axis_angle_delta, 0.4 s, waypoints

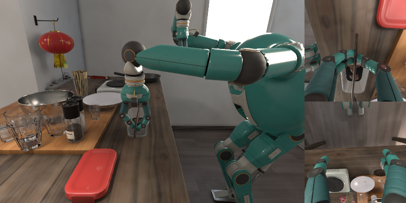R 438 -24 260, 0 0 -100, 0 100 0, 126, tips 0 -75 146, 12 74 147, -12 74 147. L 639 359 74, 0 -7 -100, 100 -1 0, 1, tips 0 10 143, 12 -8 145, -12 -9 146. Camera 593 879 345, -1 -94 -34, -100 1 1

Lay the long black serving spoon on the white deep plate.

right position: 0.0 0.0 0.0
left position: -0.1 0.0 2.8; gripper: 0.0; thumb: 0.0 -1.4 -0.6; index: 0.0 1.3 -0.6; middle: 0.0 1.5 -0.7
